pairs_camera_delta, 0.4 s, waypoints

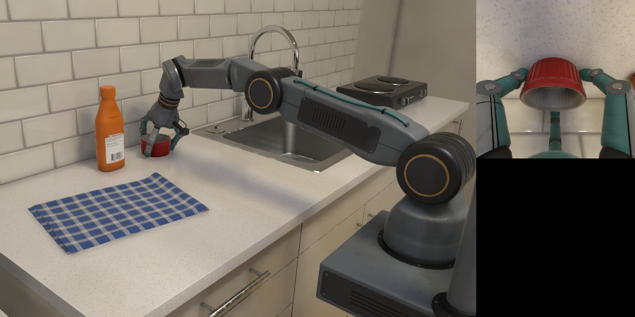R -253 -43 1402, -36 75 56, -89 -9 -45, 85, tips 0 -55 147, 44 24 146, -41 22 147. Camera 1412, 5 -93 -36

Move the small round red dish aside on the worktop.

position x=-1 y=+3 z=+1 rotation rx=-0.1 ry=-0.1 rz=+0.2 grip=+6 thumb thumb_x=+0 thumb_y=-4 thumb_z=+0 index index_x=+3 index_y=+2 index_z=+0 middle middle_x=-3 middle_y=+2 middle_z=+0
